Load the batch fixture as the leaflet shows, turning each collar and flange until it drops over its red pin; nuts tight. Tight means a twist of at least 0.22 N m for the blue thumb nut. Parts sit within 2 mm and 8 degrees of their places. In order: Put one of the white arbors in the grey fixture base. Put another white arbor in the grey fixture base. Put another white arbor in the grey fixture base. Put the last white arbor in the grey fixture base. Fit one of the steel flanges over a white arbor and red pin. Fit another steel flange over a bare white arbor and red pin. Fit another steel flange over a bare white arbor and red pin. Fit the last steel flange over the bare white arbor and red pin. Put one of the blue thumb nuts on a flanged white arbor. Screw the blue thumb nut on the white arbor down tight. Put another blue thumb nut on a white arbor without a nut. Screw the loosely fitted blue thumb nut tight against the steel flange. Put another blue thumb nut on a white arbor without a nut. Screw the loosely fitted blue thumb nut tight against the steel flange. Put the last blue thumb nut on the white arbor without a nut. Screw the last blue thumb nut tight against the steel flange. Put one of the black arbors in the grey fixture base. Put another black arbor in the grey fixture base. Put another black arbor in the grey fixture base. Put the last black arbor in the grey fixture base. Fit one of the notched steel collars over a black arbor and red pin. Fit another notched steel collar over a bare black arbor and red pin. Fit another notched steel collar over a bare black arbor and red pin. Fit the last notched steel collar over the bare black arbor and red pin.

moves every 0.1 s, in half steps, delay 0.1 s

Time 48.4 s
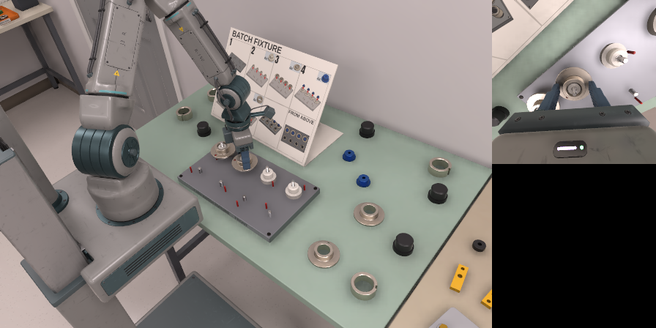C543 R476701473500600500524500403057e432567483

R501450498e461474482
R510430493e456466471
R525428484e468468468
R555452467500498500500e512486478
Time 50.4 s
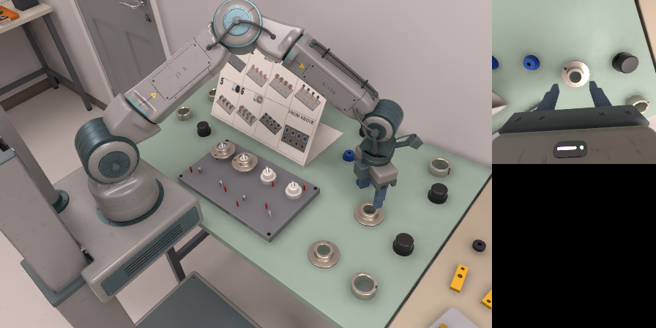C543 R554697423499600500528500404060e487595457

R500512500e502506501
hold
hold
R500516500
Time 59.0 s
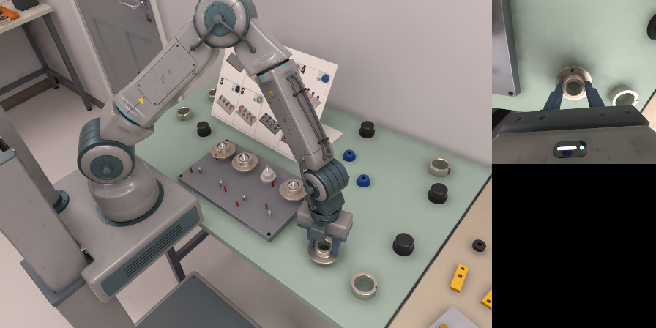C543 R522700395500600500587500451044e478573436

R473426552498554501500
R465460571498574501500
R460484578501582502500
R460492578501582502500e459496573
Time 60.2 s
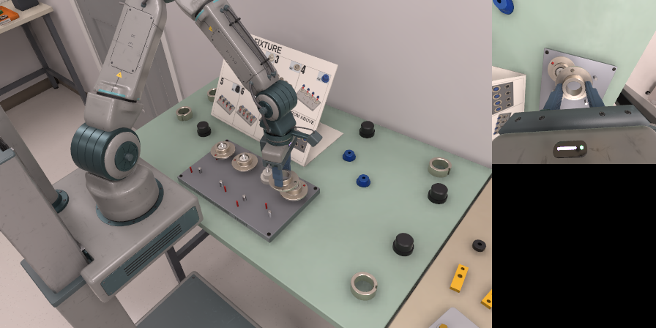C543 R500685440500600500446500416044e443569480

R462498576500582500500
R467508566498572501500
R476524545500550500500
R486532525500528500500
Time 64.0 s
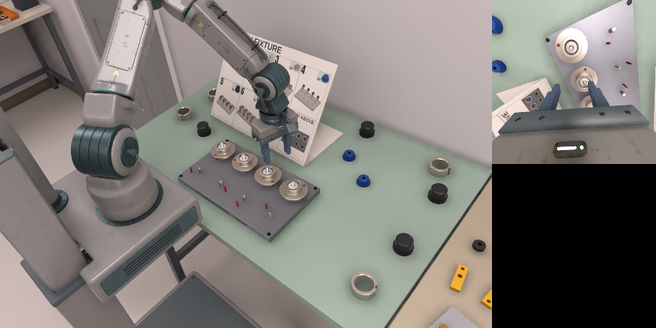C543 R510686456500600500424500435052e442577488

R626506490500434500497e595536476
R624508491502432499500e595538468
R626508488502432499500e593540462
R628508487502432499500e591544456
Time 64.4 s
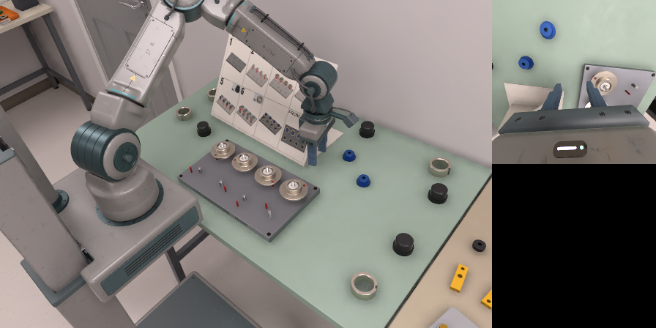C543 R533688453499600500458499409049e462585482

R622512489501436498496e587550456
R606526492501444498500
R581540493501456498500
R545550497502474499500
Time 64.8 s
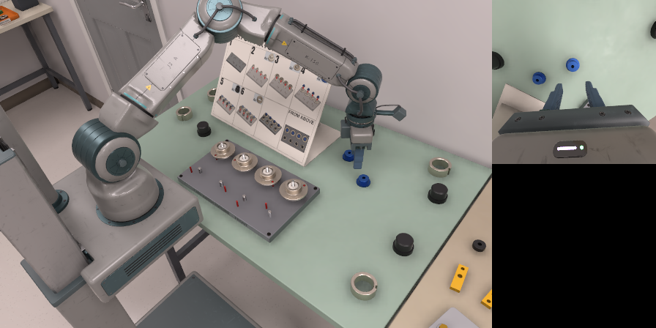C543 R555692451500600499498499400045e478597473

R517546501
R503526503499498498500
hold
R500500500
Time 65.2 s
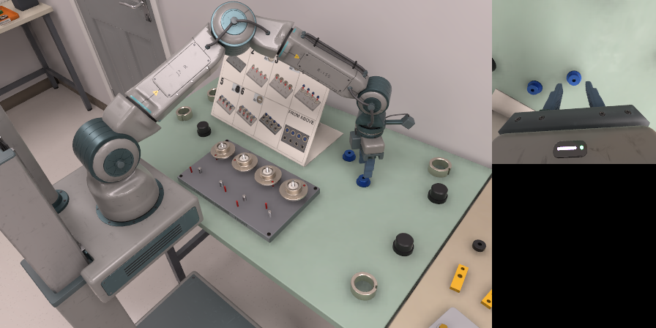C543 R557699451500600499503499400045e481601472

hold
R500506500
R496524499502500499500
R496540499
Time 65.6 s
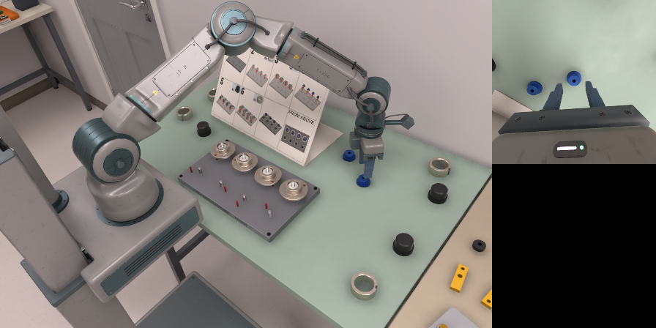C543 R557701451500600500503500400045e481601472

R498546499
R500542500
R498528501
R501514502500500500460
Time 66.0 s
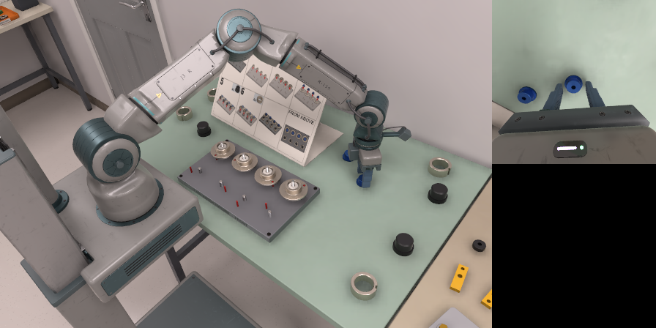C543 R557709451500600500503500400045e483606471

R500504500500500500460
R500502500500500500472
hold
R500490500e497500505
R500466500e491484505
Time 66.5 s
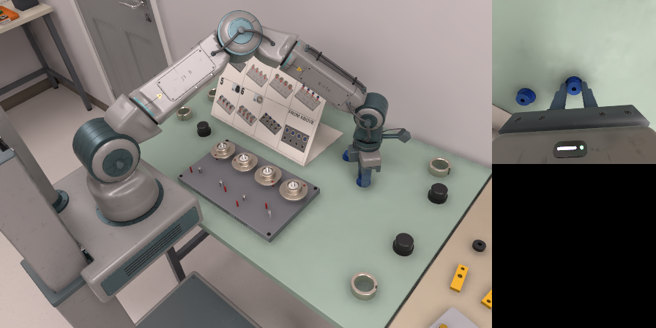C543 R557709451500600500503500400028e483606472

R498436501500496500500e484464501
R492406500500486500500e472442498
R480402502500470500500e465432496
R467428501500446500500e465432494
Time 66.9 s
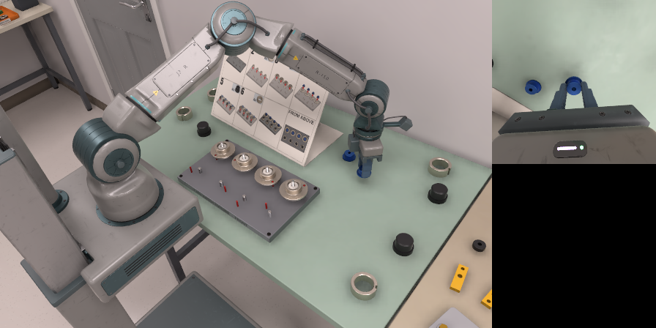C543 R556695451501600500510500400028e478595471

R455462503500428500500e468440491
R451484504500420500500e470448490
R452494506500418500500
R452496506500418500500
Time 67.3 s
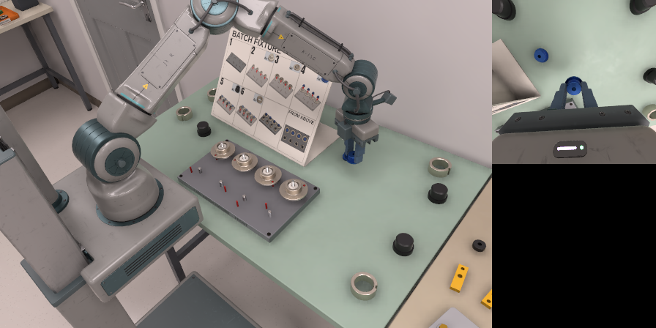C543 R546687452501600500558500418028e471583469

R451498504500418500500
R451498504500418500500
R451496504500418500500e475462480
R451496504500418500500
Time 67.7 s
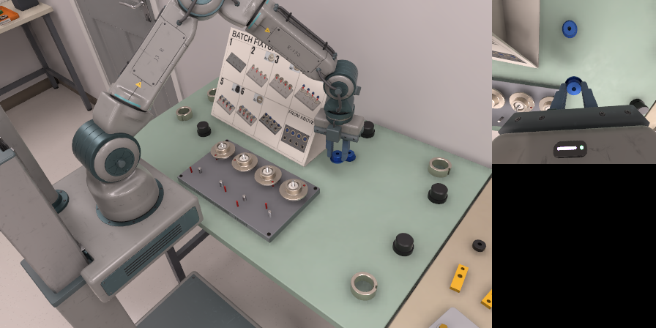C543 R536687453501600500594500465028e466574465

R451498504500418500500
R451498504500418500500
R451496504500418500500
R451496504500418500500e478470473
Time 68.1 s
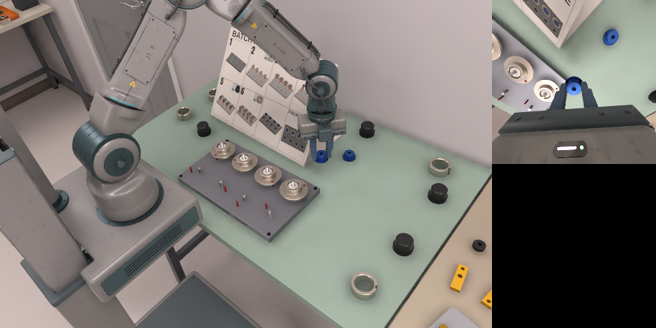C543 R526686454500600500597500524028e461566458

R451498504500418500500e480472475
R451498504501418502500e481474472
R451496504502418499500e481474470
R453496503502420499500
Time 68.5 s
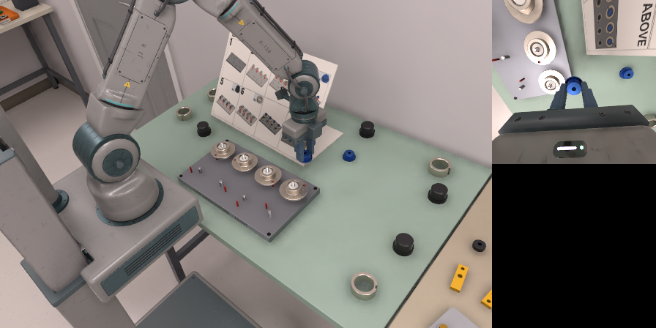C543 R515686455500600500560500580028e457560453

R452498506500420500500
R451498504500418500500e491478448
R451498504500418500500e497478432
R452496501502418499500e498480430
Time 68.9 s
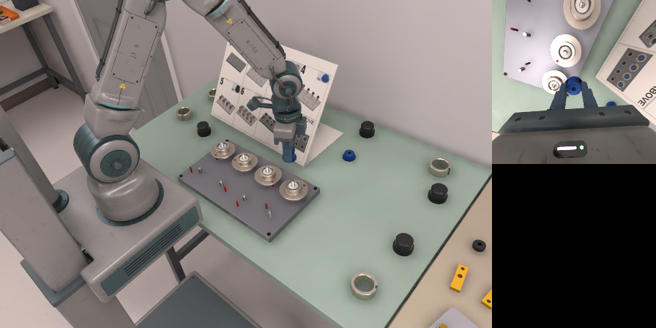C543 R506685456500600500512500599028e454556443

R451498504502420501500e500486437
R452500506501420502500e505490438
R459508504500428500500e514500442
R472524504502450499500e525510465
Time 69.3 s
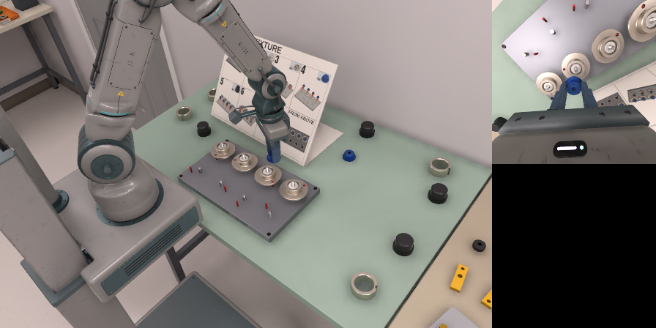C543 R495686457500600500450500587028e455554430

R482532503502472501500e528516490
R492522502500488500500e518510499
R498508501500496500500e506504500
hold
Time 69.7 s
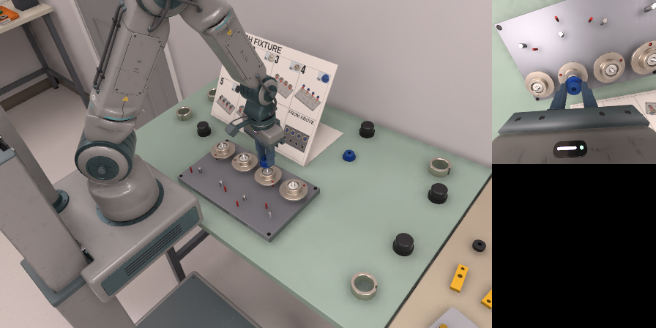C543 R492690458500600500439500579028e459556429

R500498500
hold
R499500498
R499504498498500499500
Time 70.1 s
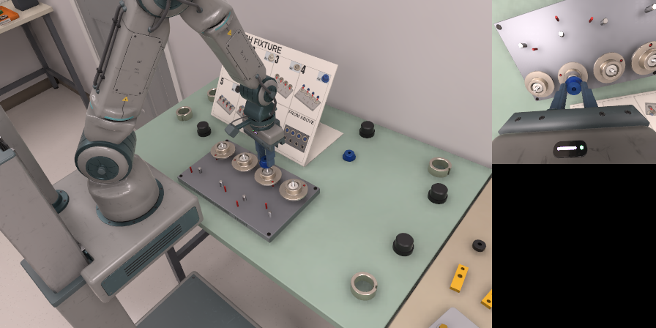C543 R492690458500600501439499579028e459556429

R501506498e506504498
R501506498e510504493
R503508497e512506490
R502512499e513508496
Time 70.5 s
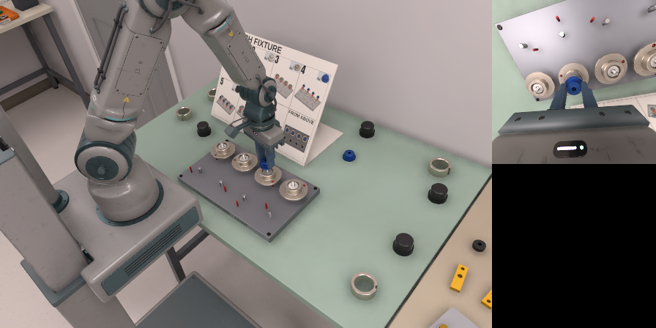C543 R492691457500600500439500579028e460557428

R500514500e514510498
R500514500e514508498
R500512500e512508499
R500510500e512508497
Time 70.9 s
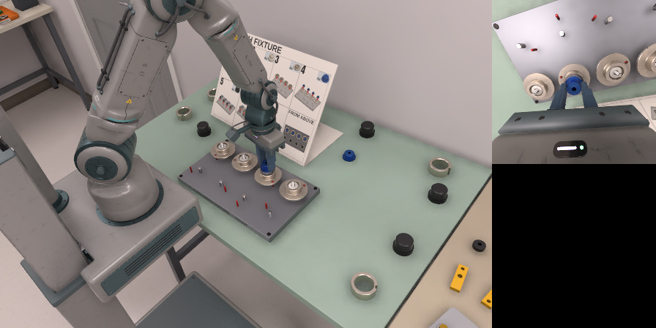C543 R493694457500600500439500579028e463559428

R500508500e509506495
hold
hold
R500502500500550500500e499500504
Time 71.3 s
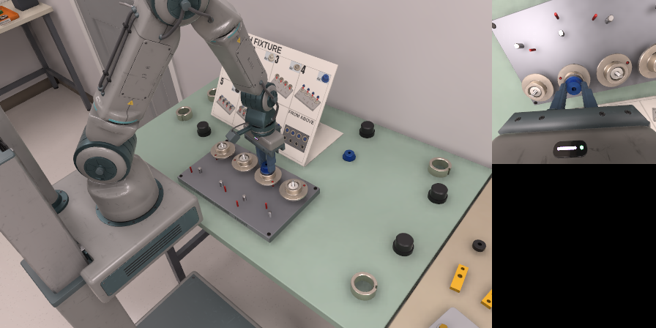C543 R492695457500600500439501579028e464559427

R500500500499600498500
R500500500499622498500
R500500500500622500500
R500500500500622500500
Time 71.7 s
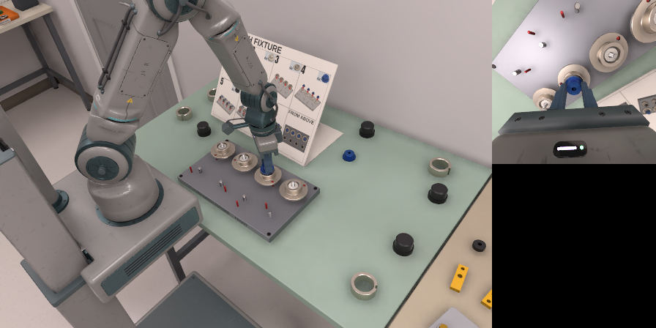C543 R493695457500600500502500600028e462558432

R501500502499622498500
R501500502499624498500
R501500502500624500500
R501500502500622500500
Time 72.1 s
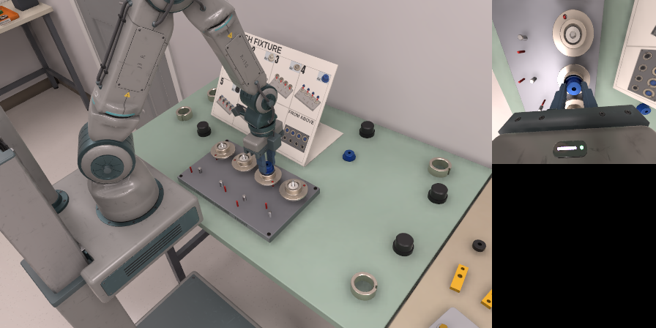C543 R492695457501600500586500551028e458557439

R501500502500622500500
R501500502500622500500
R501500502500622500500
R501500502500622500500
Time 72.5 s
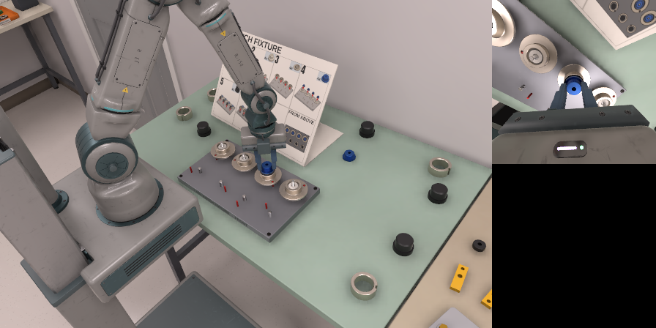C543 R492695457501600500597499476028e455557446

R502500501500622500500
R502500501500622500500e481506547
R502500501498622501500
R502500501498624501500
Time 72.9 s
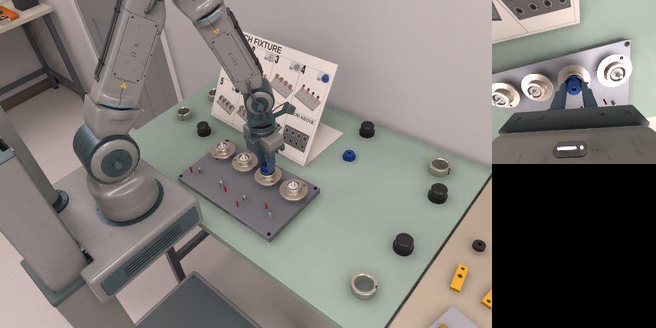C543 R492695457500600500533500405028e452558455

R502500501500624500500
R502500501499622498500
R502502501499622498500
R502502499499622498500
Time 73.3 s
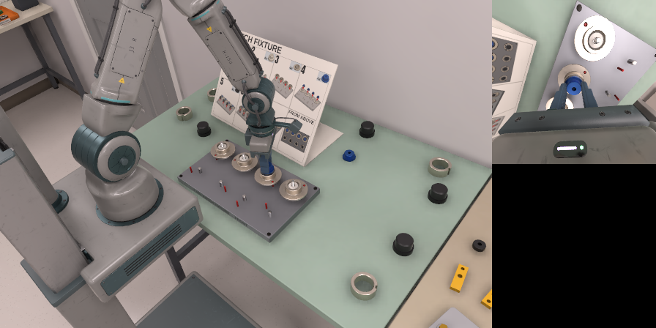C543 R492695457500600500456500410028e448560463

R502502499498622501500
R502502499498624501500
R502502499498624501500
R502502499498622501500
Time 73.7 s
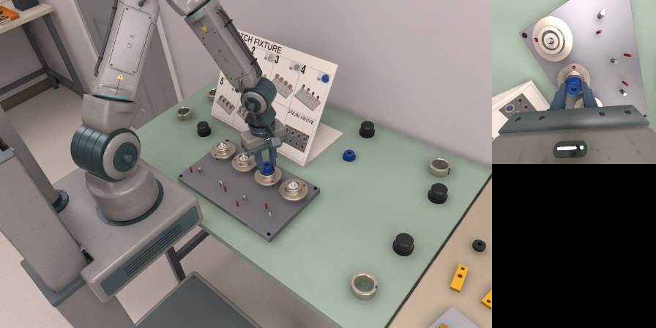C543 R492695458501600500402501478028e444564473

R502502499498622501500
R502502499498622501500
R501502498498622501500e477536550
R501502498500624500500
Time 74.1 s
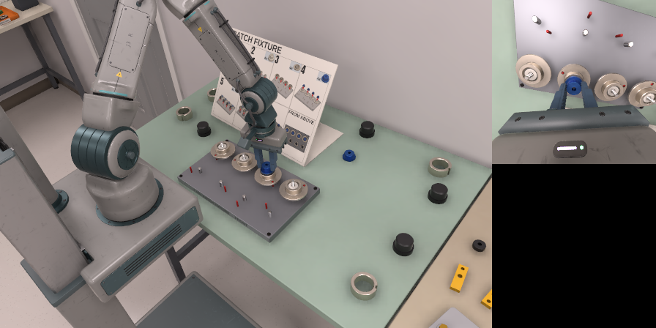C543 R492695458500600500429500570028e440570482

R500502500500616500500
R500502500498574501500
hold
hold
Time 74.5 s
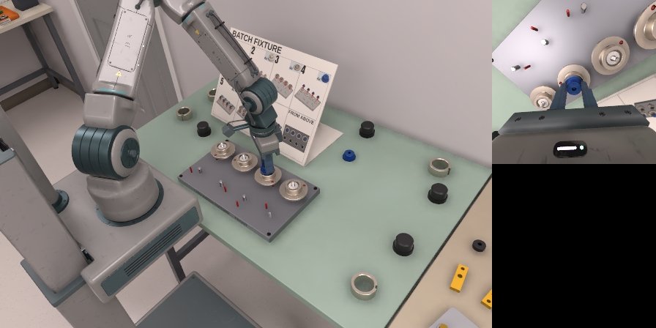C543 R493695457501600500476500597028e437574488

hold
R500502500500500500513
hold
hold
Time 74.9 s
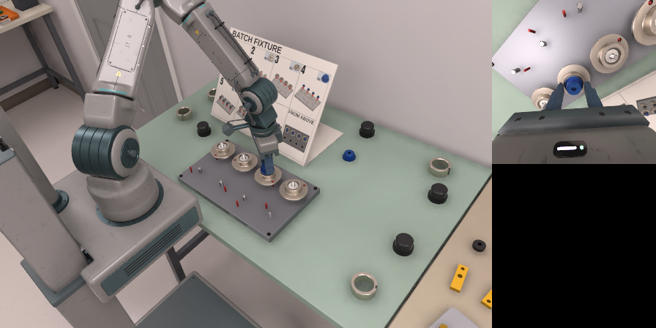C543 R493695458501600500476500597041e438574487

hold
R500498500500472500500
R500494500500426500500
R501492498500392500500
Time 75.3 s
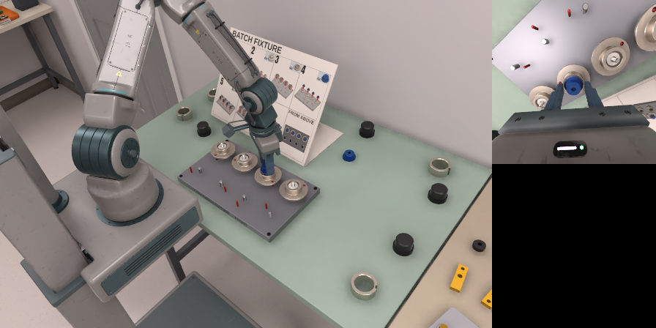C543 R493695458501600500445500583041e438572485

R499496498500378500500e514470463
R500498500500376500500
R499500502500378500500
R500500500500378500500
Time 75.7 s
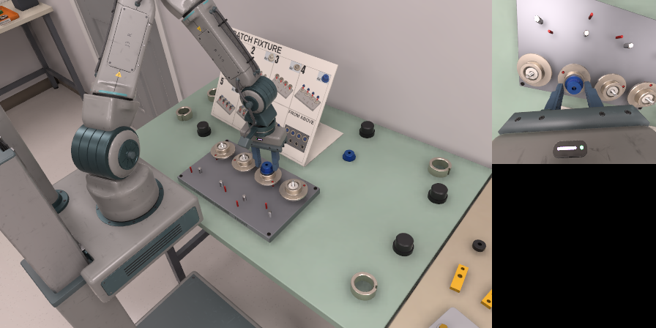C543 R493694458501600500402501520041e441566476

R500500500500378500500
R500498500501378502500
R500498500501378502500
R500500500500376500500
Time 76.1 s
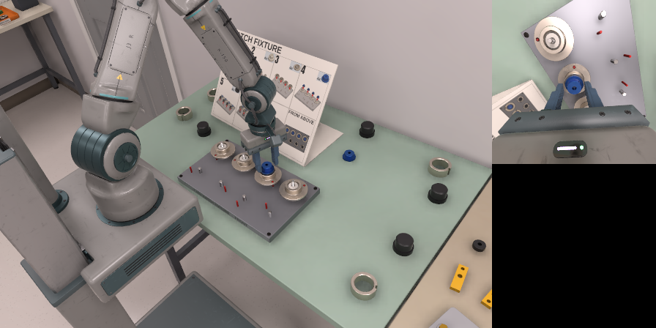C543 R493694457500600500423500437041e446561466

R500500500500376500500
R500500500501378502500
R500500500501378502500
R500500500500378500500
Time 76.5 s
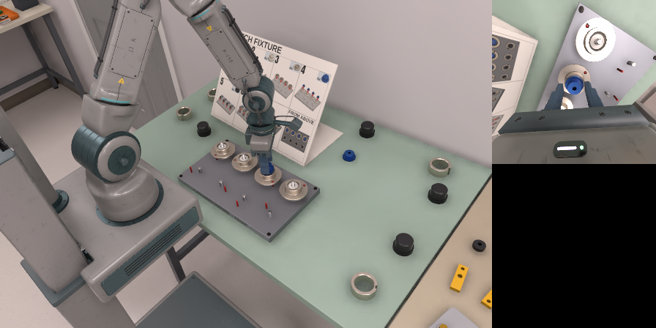C543 R493695458500600500502500400041e450559457

R500500500500378500500
R500500500500378500500
R500500500501378502500e516496468
R500500500501378502500
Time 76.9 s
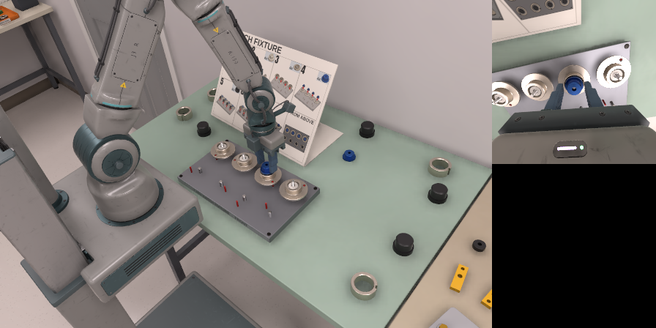C543 R493695457501600499579499439041e453557450

R500500500500378500500
R500500500500378500500
R499500498500380500500
R500500500501380502500
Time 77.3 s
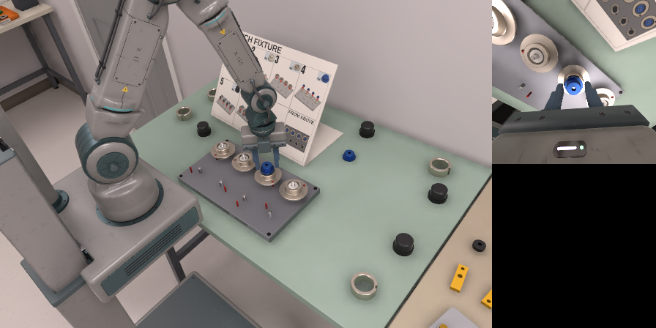C543 R493695457501600499594499533041e457557442

R500500500501378502500
R500500500500378500500
R500500500502378499500
R500500500501378502500e515504466
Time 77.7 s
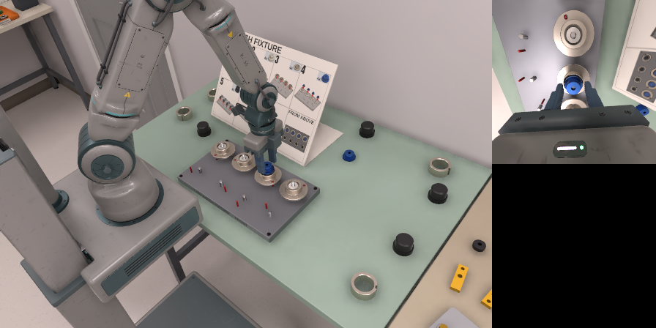C543 R493695458501600500533500594041e460557435

R499500498500378500500
R500500500500378500500
R500500500501378502500
R502500499501406502500
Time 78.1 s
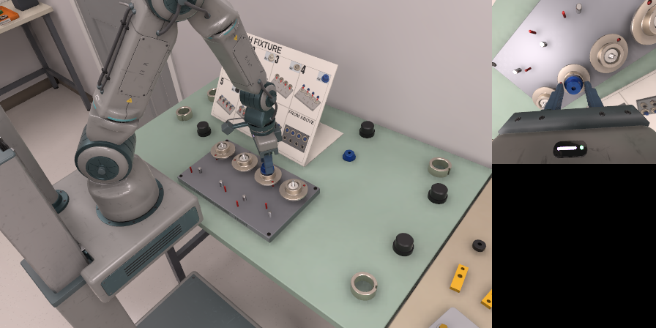C543 R493695457500600499448501586041e463559427

R500500500502452499500
hold
R500500500500500500500
R502500499
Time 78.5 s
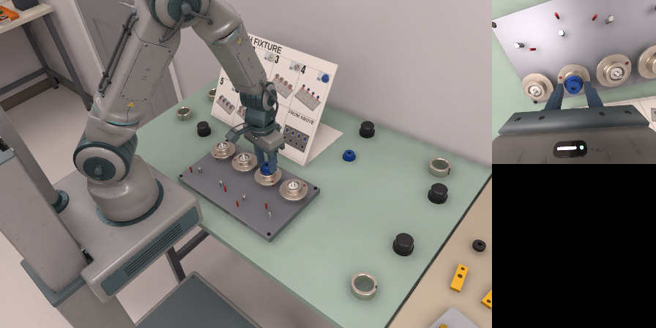C543 R493695457501600500439501579041e464559425

hold
R498500501500500500460
hold
R500500500
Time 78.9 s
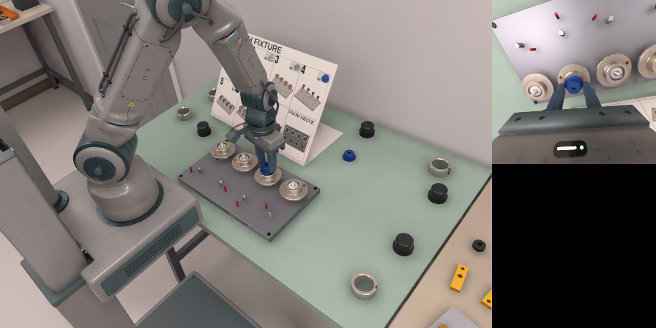C543 R493695457501600500439501579028e464559425

hold
R500500500500528500500
R500500500500576500500
R500500500500610500500
